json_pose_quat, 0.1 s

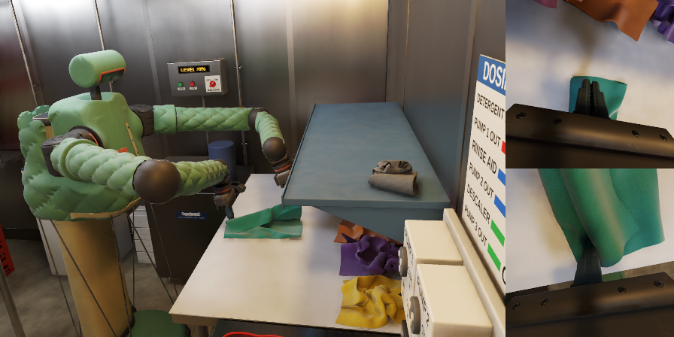R 569 -3 917, 17 1 -98, 5 -100 0, 0. L 824 30 1005, 38 -5 -92, 7 -99 8, 3. Base. Camera 1104 -1336 1646, -29 89 -34, 96 28 -8
{"right": {"position": [0.569, -0.003, 0.917], "rotation": [0.002, -0.996, -0.027, -0.087], "gripper": 0.000}, "left": {"position": [0.824, 0.030, 1.005], "rotation": [0.032, 0.980, 0.044, 0.192], "gripper": 0.003}, "base": [0.000, 0.000, 0.000]}

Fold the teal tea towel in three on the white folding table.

{"right": {"position": [0.569, -0.003, 0.916], "rotation": [0.003, -0.996, -0.027, -0.086]}, "left": {"position": [0.824, 0.023, 1.001], "rotation": [0.022, 0.980, 0.051, 0.190], "gripper": 0.006}}
